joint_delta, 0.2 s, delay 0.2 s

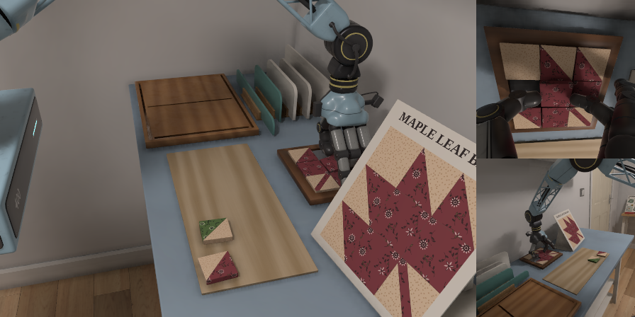R joints -42 62 -38 85 39 49 81, 787 208 31, 0 -8 -100, 0 -100 8, 48, tips 0 -37 158, 30 111 167, 0 35 160, -30 110 168. Torso joints 555. Camera 332 -595 598, 22 82 -53, 97 -26 1

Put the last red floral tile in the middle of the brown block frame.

R501501502503501496499485t500502499m500497499r500501499
